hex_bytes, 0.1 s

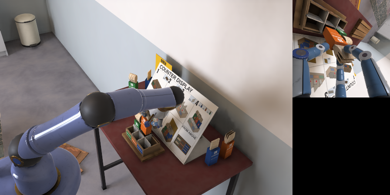R 21 813 933, -32 79 52, -40 -61 68, 33, tips 0 -39 147, 16 5 150, -17 6 150. Base. Camera 1812, 0 61 79, 100 -1 0

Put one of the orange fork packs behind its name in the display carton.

7FE7ED819800800800DF2800800800800800800800800800800800800
